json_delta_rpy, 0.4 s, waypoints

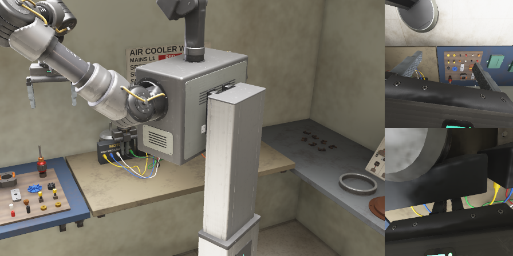R 622 -239 52, 6 -3 -100, -45 -89 0, 11. L 360 302 505, 0 0 -100, 64 77 0, 110. Base. Camera -737 1063 969, 55 -74 -39, -80 -60 2

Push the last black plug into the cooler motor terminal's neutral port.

{"right": {"position": {"x": -0.9, "y": 0.9, "z": 0.8}, "rotation": {"roll": -0.1, "pitch": 0.0, "yaw": 0.0}, "grip": 0.19}, "left": {"position": {"x": -0.9, "y": 0.7, "z": 0.1}}}
